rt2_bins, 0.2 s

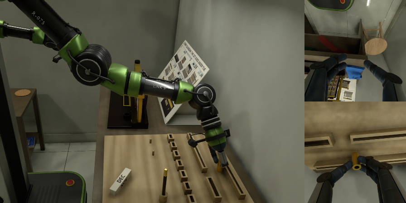R 747 -383 854, 37 3 -93, -2 100 2, 10, tips 0 -13 145, 12 13 146, -12 14 146. L 229 294 883, 47 -1 -88, 1 100 0, 39, tips 0 29 145, 12 -28 146, -12 -28 147. Base. Camera 386 -996 1423, 16 86 -48, 99 -14 7

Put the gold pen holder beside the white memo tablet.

0 128 128 128 128 128 128 255 128 128 128 128 127 128 128 127 128 128 128 128 128 128 128 175 128 128 128 128 128 128 128 128 128 128 128 128
